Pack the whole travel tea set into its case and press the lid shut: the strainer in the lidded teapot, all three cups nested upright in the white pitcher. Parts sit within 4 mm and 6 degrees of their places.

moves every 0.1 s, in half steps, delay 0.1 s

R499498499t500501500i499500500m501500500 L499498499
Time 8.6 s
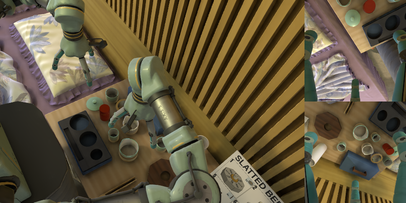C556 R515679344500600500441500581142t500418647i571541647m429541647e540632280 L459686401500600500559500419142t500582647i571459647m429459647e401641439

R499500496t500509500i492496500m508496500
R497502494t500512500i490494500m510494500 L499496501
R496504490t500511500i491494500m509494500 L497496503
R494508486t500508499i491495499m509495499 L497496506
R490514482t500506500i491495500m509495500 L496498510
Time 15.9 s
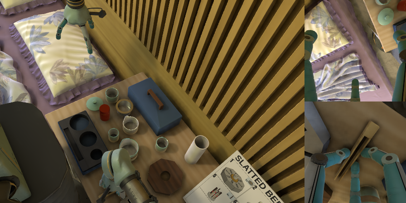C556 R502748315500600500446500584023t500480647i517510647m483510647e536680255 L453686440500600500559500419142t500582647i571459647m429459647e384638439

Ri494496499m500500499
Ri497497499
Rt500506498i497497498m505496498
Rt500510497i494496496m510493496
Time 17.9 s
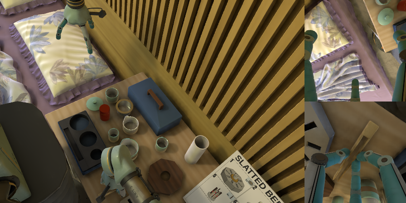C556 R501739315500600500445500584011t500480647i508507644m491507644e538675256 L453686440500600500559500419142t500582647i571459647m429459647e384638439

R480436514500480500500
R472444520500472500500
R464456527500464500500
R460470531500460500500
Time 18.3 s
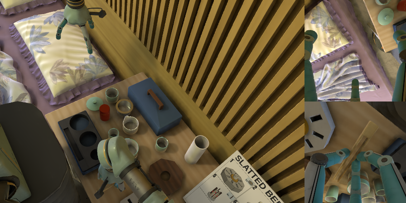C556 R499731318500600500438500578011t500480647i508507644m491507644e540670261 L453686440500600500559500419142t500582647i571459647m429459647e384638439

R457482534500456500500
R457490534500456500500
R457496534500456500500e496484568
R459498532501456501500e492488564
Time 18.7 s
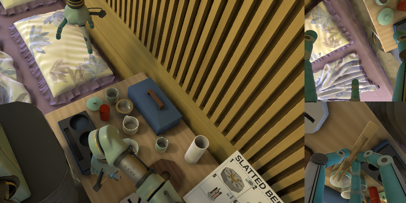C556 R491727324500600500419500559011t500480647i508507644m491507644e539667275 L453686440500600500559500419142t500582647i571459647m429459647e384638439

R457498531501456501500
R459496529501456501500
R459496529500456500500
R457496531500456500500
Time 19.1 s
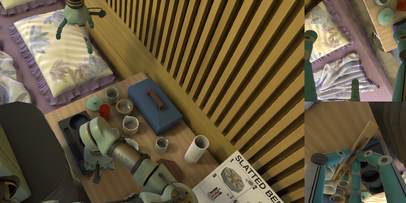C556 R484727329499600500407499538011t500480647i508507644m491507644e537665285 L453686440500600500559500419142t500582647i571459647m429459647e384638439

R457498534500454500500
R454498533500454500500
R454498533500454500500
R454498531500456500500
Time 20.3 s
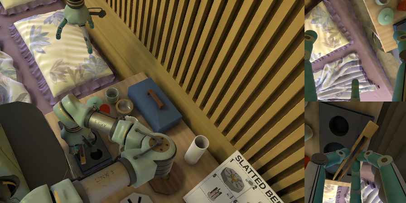C556 R464727345500600499406499466011t500480647i508507644m491507644e525661312 L453686440500600500559500419142t500582647i571459647m429459647e384638439

R464520524501466501500
R473530518501474501500
R479534513500482500500
R486534506
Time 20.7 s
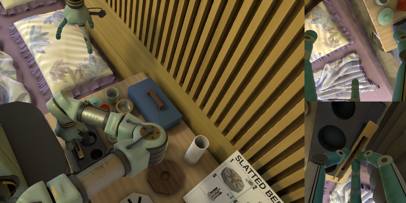C556 R458731350499600500415499447011t500480647i508507644m491507644e520662319 L453686440500600500559500419142t500582647i571459647m429459647e384638439

R490528501
R496522499
R497514497
hold
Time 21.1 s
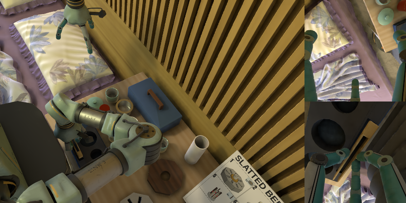C556 R456736351500600499417499445011t500480647i508507644m491507644e518665320 L453686440500600500559500419142t500582647i571459647m429459647e384638439

R500502497
hold
hold
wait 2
R499500496
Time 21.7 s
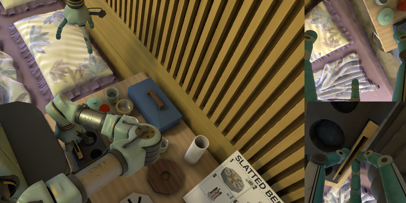C556 R456737351500600499416499445011t500480647i508507644m491507644e518666320 L453686440500600500559500419142t500582647i571459647m429459647e384638439

R499502496
R497506494500498500500
R499506496
R499508496
R500508497
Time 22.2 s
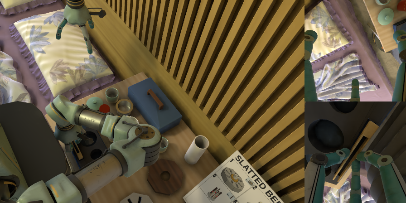C556 R456738350500600499417499444011t500480647i508507644m491507644e518667320 L453686440500600500559500419142t500582647i571459647m429459647e384638439

R500508497
R501506499
R500504497
hold
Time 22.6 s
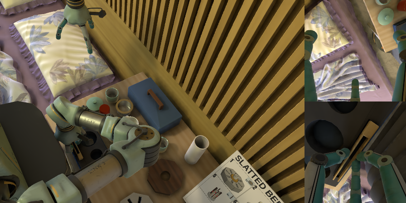C556 R456739350500600499417499444011t500480647i508507645m491507644e518667320 L453686440500600500559500419142t500582647i571459647m429459647e384638439

hold
R500504497
hold
R500506497
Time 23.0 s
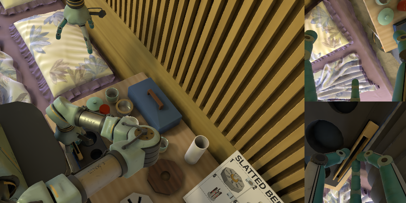C556 R456739350500600500417500444011t500480647i508507645m491507644e518667320 L453686440500600500559500419142t500582647i571459647m429459647e384638439

R500506497500498500500
hold
hold
R499502499t500510496i500496499m500496499
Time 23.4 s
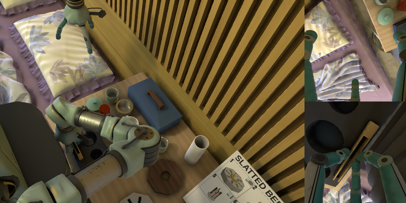C556 R456739350500600500417500444011t500481647i508507645m491507644e518667320 L453686440500600500559500419142t500582647i571459647m429459647e384638439

R497500497t500503499i500498500m500498500
Rt500499500i501500500m499500500
Rt500497500i502500500m498500500
Rt500496500i504501500m496501500
Rt500495500i505501500m495501500
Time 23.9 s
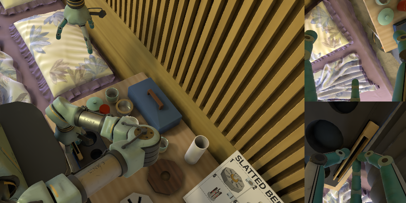C556 R456740350500600500417500444014t500479647i508509645m491508645e518667320 L453686440500600500559500419142t500582647i571459647m429459647e384638439

Rt500493500i512504501m489504501
Rt500492501m490504502
R500498497t500493501i508503502
Rt500494501i504501501
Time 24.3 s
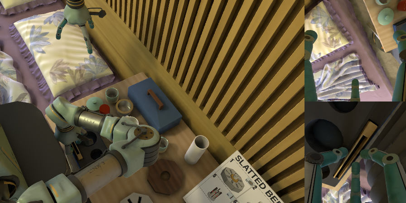C556 R456740350500600500417500444029t500475646i518511645m482511645e518667320 L453686440500600500559500419142t500582647i571459647m429459647e384638439

hold
Rm499500500
Rt500498501
Rt500503500
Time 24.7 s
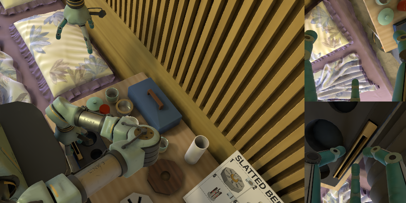C556 R456740350500600500417500444037t500470647i521512646m479513646e518667320 L453686440500600500559500419142t500582647i571459647m429459647e384638439

R500496497t500494500i510506500m490505500
R499492499t500484499i517510500m483509500
R499486499t500476499i523513500m477513500
R500478497t500482500i518510500m482511500
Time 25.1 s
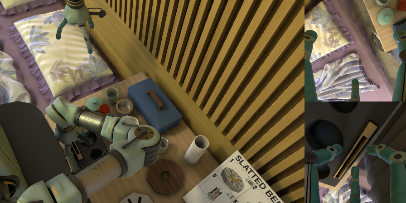C556 R456739350500600499417500444069t500455647i536521647m464520647e518667320 L453686440500600500559500419142t500582647i571459647m429459647e384638439

R503470497t500491500
R506460497m495503500
R510452499
R516444496500498500500
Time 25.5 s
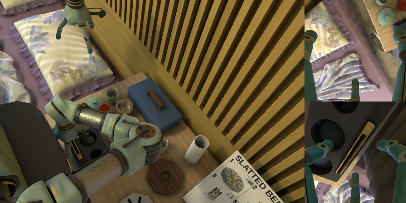C556 R457734350500600500417500444091t500446647i546527647m454527647e519663320 L453686440500600500559500419142t500582647i571459647m429459647e384638439

R527444496500496500500
R541450496500492500500
R552462496500490500500
R561476496500488500500
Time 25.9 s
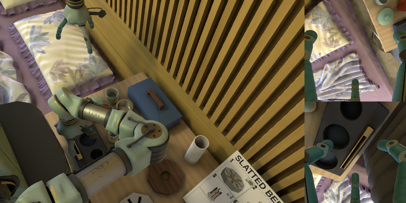C556 R462726350500600500419500441092t500446647i546527647m453527647e523656317 L453686440500600500559500419142t500582647i571459647m429459647e384638439

R565488498500486500500
R568494498500486500500
R568498498500486500500
R569498499500486500500
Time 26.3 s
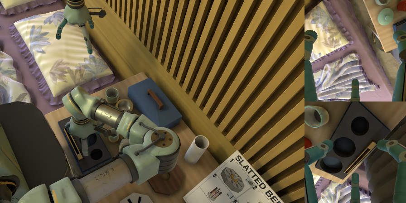C556 R472724350500600499424499435092t500446647i546527647m453527647e527653311 L453686440500600500559500419142t500582647i571459647m429459647e384638439

R571498498500486500500
R572496499501484499500
R571496498501484499500
R571498498501484499500
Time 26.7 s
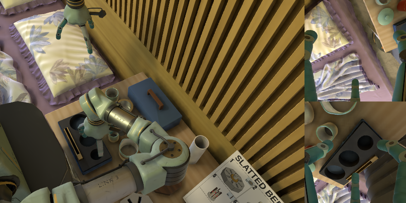C556 R485724351500600500430500428092t500446647i546527647m453527647e533649302 L453686440500600500559500419142t500582647i571459647m429459647e384638439

R569498496500486500500
R569498496500486500500
R569496496500486500500
R571498495500486500500
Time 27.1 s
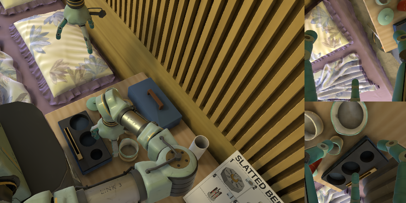C556 R496724350500600499436499423092t500446647i546527647m453527647e536647295 L453686440500600500559500419142t500582647i571459647m429459647e384638439

R569504496500486500500
R567514496500486500500
R554528498501488499500
R538542499501492499500
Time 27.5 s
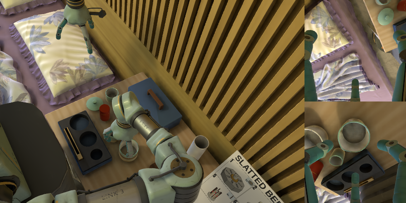C556 R507726350500600499443499418092t500446647i546527647m453527647e538647291 L453686440500600500559500419142t500582647i571459647m429459647e384638439

R523552497
R510554499
R504548496
R500540497
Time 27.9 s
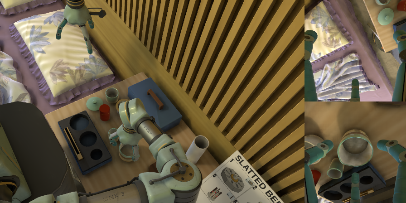C556 R510735350500600499444499417092t500446647i546527647m453527647e538652290 L453686440500600500559500419142t500582647i571459647m429459647e384638439

R500528497
R499520499
R497510497
hold
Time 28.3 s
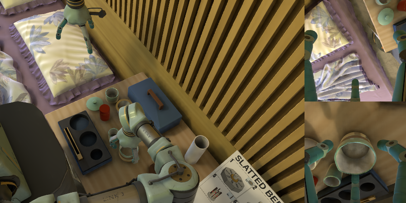C556 R510739351500600500444500417092t500446647i546527647m453527647e538655290 L453686440500600500559500419142t500582647i571459647m429459647e384638439

hold
R500500497
hold
hold
Rt500504500i496498500m503498500
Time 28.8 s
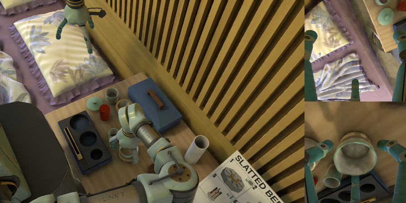C556 R510740350500600500444500417092t500446647i546527647m453527647e537656291 L453686440500600500559500419142t500582647i571459647m429459647e384638439

Rt500505500m504498500
Rt500505500i496498500m504498500
Rt500505500i496498500m504497500
Rt500505500i496497500m504497500
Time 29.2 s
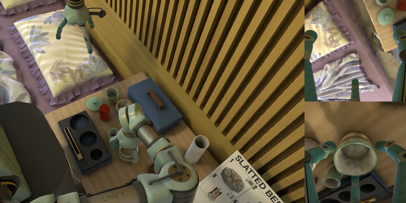C556 R510740350500600500444500417082t500452647i542525647m457525647e537656291 L453686440500600500559500419142t500582647i571459647m429459647e384638439

Rt500505500i496497500m504497500
Rt500505500i496497500m504498500
Rt500499500i495498500m504498500
Rt500499500i499500500m505498500
Rm505498500
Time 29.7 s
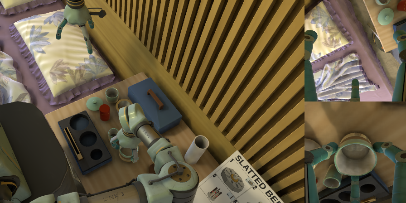C556 R510740350500600500444500417072t500455646i539522647m463521647e537656290 L453686440500600500559500419142t500582647i571459647m429459647e384638439

Rt500505499i495497499m505497499
Rt500510499i489494498m510494498
Rt500513498i484491497m515492496
Rm515492496
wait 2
R499494499
R497490497
R497480497
R497472497
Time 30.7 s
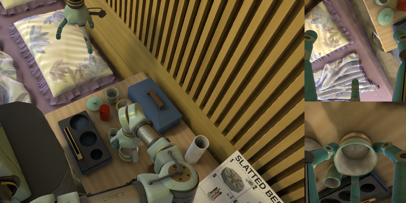C556 R510739350500600500444500417070t500457647i538522647m464521647e538655291 L453686440500600500559500419142t500582647i571459647m429459647e384638439

R500462497
R500452497
R500442497
R497436500
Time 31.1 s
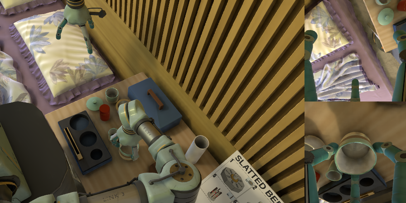C556 R510732350500600500444500417070t500457647i538522647m464520646e538651290 L453686440500600500559500419142t500582647i571459647m429459647e384638439

R487434504i484491496m514493497e498454510
R474438511
R459452521
R447468526
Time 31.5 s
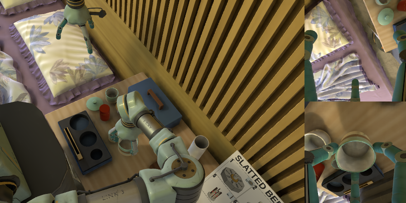C556 R507723352500600500444500417070t500457647i538522647m464520646e538644292 L453686440500600500559500419142t500582647i571459647m429459647e384638439

R439484529499502501500
R435492530m515494497
R435496530
R433498529500502500500
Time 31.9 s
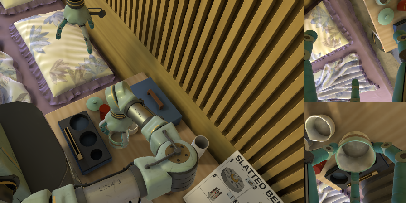C556 R497721358500600499443499418070t500457647i538522647m464520646e534644301 L453686440500600500559500419142t500582647i571459647m429459647e384638439

R432498530
R429498530
R430498532503502500500
R432498530
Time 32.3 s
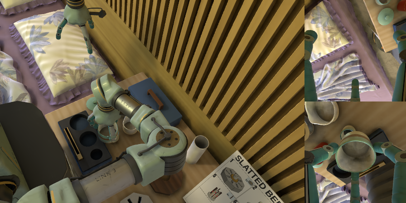C556 R486722363500600499443499418070t500457647i538522647m464520646e529645310 L453686440500600500559500419142t500582647i571459647m429459647e384638439

R433496529
R433496529500502500500
R433496529
R435496530500502500500i484492497m515495497
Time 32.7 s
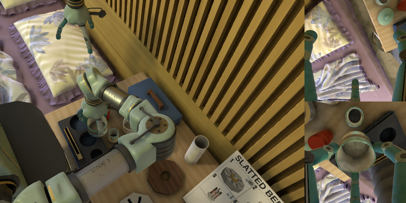C556 R475721368500600499442500419070t500457647i538522647m464520646e522647319 L453686440500600500559500419142t500582647i571459647m429459647e384638439

R435494530
R435494530
R436500529
R442508526501502501500
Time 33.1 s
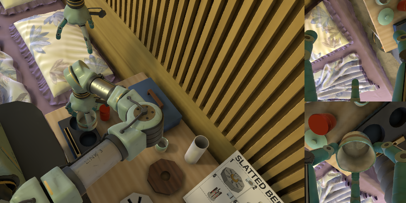C556 R464721374500600499441499419070t500457647i539523647m464521646e515647327 L453686440500600500559500419142t500582647i571459647m429459647e384638439

R453520521
R466530514
R480532505
R490530501
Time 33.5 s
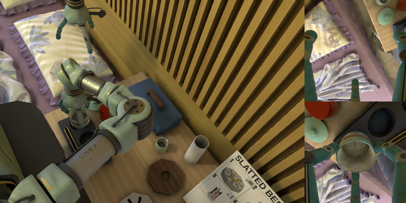C556 R458726377499600500440499420070t500457647i539523647m464521646e510651331 L453686440500600500559500419142t500582647i571459647m429459647e384638439

R497522497
R500516497
hold
hold
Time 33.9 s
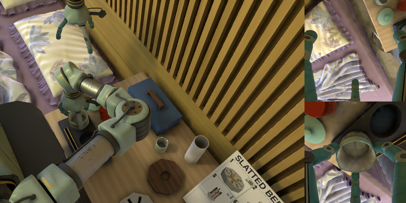C556 R458729377499600500440500420070t500457647i539523647m464521646e509654331 L453686440500600500559500419142t500582647i571459647m429459647e384638439

hold
R500498497
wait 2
R499496499
Ri483492496m515495497
hold
R499498499
R499500499
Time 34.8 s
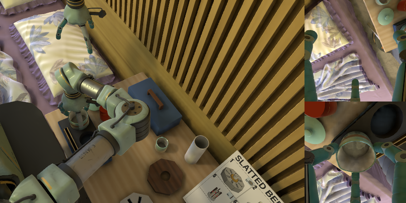C556 R458730377499600500440500420070t500458647i539523647m464522647e509654331 L453686440500600500559500419142t500582647i571459647m429459647e384638439

R499502499
R499504499
R499508499
R497510497
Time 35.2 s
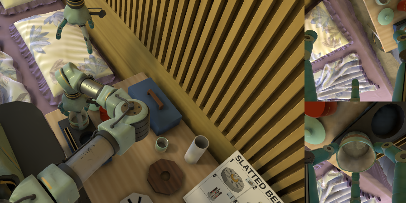C556 R457731378499600500440499420070t500458647i539523647m464522647e509655332 L453686440500600500559500419142t500582647i571459647m429459647e384638439

R499512496
R499512496
R500512497
R500510497
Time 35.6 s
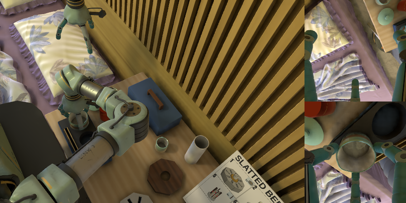C556 R457733377499600500440499420070t500458647i539523647m464522647e508657331 L453686440500600500559500419142t500582647i571459647m429459647e384638439

R500510497
R500510497
R500512497
R500510497
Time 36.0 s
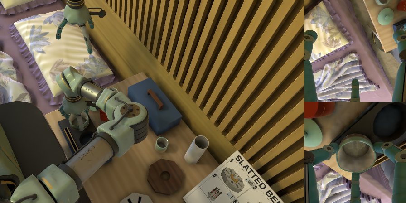C556 R457736377499600500440500420070t500458647i539523647m464522647e508658331 L453686440500600500559500419142t500582647i571459647m429459647e384638439

hold
R499502496
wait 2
R500502497499500499500t500505499i491496499m508498499
Rt500501500i500500501m500500501
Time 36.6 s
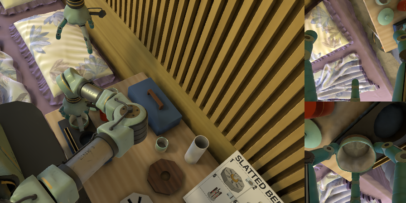C556 R457736377499600500440500420070t500458646i539523647m464522647e508659331 L453686440500600500559500419142t500582647i571459647m429459647e384638439

Rt500498500i501501500m499501500
Rt500497500i502501500m498501500
R499500496t500496500i503502500m497502500
Rt500494500i505502500m494503500
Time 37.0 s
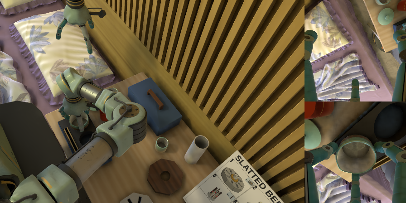C556 R457737377500600499440499420076t500455647i541525647m462523647e507659332 L453686440500600500559500419142t500582647i571459647m429459647e384638439

Ri503501500
Rt500497500i501500500
Rm498500500
hold
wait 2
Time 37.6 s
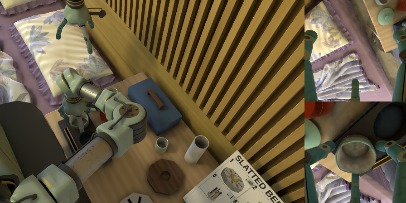C556 R457737377500600499440499420085t500450647i544526647m457525647e507659332 L453686440500600500559500419142t500582647i571459647m429459647e384638439

R500494497
R500488497
R500480497
R500472497
R500460497
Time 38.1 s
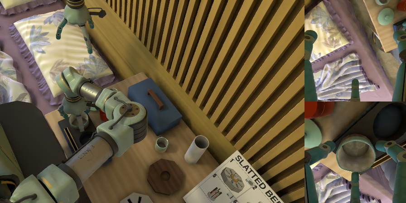C556 R457735377500600499440499420085t500450647i544526647m457525647e508657332 L453686440500600500559500419142t500582647i571459647m429459647e384638439

R501452499
R514446500
R530448499500498500500
R548460498500496500500
